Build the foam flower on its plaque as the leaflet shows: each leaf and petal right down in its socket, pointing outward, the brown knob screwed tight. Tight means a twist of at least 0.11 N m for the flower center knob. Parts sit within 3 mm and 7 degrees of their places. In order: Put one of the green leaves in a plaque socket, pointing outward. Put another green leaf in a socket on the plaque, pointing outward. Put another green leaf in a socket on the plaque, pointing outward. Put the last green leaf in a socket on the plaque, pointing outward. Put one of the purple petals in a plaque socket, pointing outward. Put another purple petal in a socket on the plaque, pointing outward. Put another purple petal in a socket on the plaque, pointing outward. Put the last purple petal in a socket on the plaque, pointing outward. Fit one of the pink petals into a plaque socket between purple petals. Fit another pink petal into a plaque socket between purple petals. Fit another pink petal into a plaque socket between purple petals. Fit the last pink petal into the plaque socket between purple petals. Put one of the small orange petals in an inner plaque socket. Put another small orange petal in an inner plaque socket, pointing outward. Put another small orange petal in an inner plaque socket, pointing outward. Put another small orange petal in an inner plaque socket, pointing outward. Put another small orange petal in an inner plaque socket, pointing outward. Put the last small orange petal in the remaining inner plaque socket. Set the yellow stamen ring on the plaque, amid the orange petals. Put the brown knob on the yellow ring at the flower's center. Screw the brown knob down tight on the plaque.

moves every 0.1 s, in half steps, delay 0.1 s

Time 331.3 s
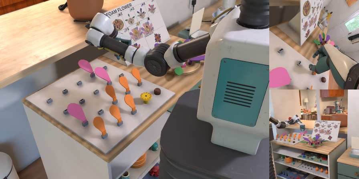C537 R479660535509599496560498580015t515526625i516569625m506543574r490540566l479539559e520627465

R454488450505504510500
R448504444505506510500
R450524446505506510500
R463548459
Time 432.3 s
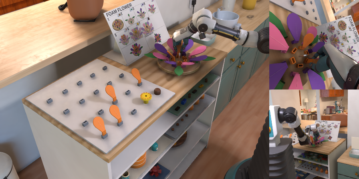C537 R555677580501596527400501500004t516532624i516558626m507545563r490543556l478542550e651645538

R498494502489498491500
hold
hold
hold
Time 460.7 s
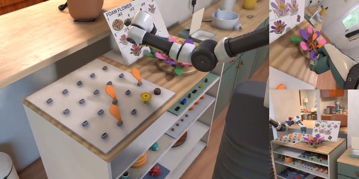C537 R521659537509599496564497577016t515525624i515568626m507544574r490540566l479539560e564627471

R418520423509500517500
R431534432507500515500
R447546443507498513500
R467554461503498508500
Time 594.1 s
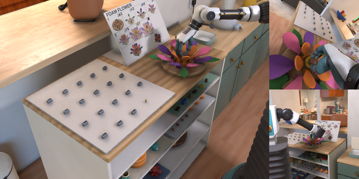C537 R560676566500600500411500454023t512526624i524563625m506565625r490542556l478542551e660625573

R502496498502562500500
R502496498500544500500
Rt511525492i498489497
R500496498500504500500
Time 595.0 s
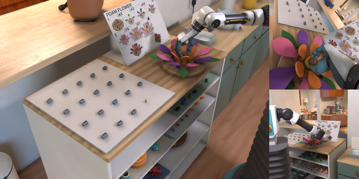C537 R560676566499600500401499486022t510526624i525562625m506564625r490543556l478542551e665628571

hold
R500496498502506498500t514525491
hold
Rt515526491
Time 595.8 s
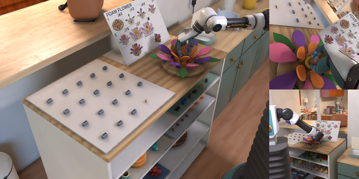C537 R560676566500600500400500506022t512526624i525563625m506563625r490543556l478542551e665633568

hold
hold
hold
hold
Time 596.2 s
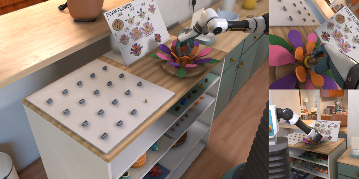C537 R560676567500600500402500518021t515526624i525564626m506561625r490543556l478542551e665635565

Rt510523492i497487495m499492496
Rt505511497i498494498m500496498
Rt500499500i500501500m500501500
Rt500497500i500503500m500503500
Rt501496500i500504500m500504500
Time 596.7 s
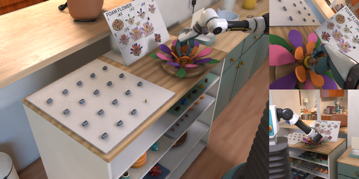C537 R560676566500600500402500518023t515525624i524565626m506562625r490543556l478542551e665635565

Rt501490500i500513500m500514500r500498502l500499501
R500496498t501490500i500510500r500499504l501498505
Rt500496500r500497505l501499504
Rr500499506l500500505
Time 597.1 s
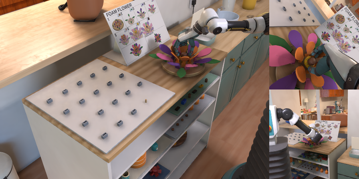C537 R560676566500600500402500518046t515515624i524576626m506575625r490541559l478540553e665636565

Ri499500500m500500501l500499504
Rr500501503l501499504
R502486498r500500502
R502470498t500501500r500500502
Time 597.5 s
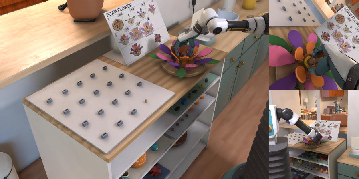C537 R560676566500600500402500518045t515517624i524577626m506576626r490541564l479539559e665636565

R502452498l500500501
R502440496
R502426494502500498500
R504414494504498498500
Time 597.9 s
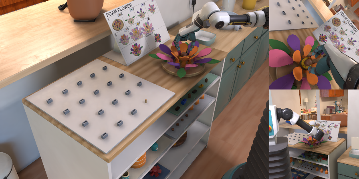C537 R560667566500600500402500518045t515517624i523577626m506576626r490540566l479539560e665630570

R509406491510496495500
R519408486517494493500
R530426478521490490500
R538454475521488486500
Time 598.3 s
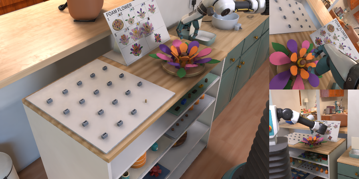C537 R563649565502600509401501516044t515517624i523577626m506576626r490540566l479539560e663617578

R538480475517488483500
R532496477513488485500
R521500484509492489500
R509500491504496494500
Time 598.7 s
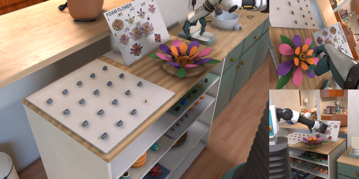C537 R571646561511597521401510508044t515517624i523577626m506576626r490540566l479539560e662615579

hold
hold
hold
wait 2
R499498494
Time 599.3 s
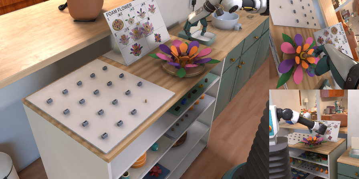C537 R571646561512597522401511507044t515517624i523577626m506576626r490540566l479539560e662617578

R497500494
hold
hold
hold
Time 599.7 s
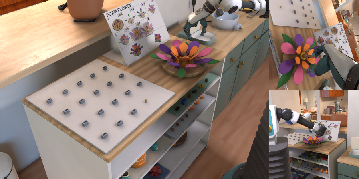C537 R571646560512597522401511507044t515517624i523577626m506576626r490540566l479539560e661620576

hold
hold
hold
hold
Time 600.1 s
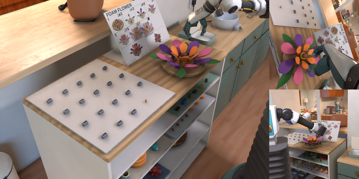C537 R571646560512597522401511507044t515517624i523577626m506576626r490540566l479539560e661620576

hold
hold
hold
hold
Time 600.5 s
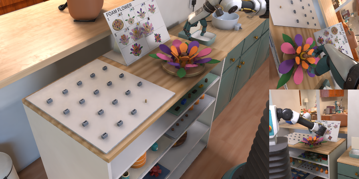C537 R571646560512597522401511507044t515517624i523577626m506576626r490540566l479539560e661620576

done
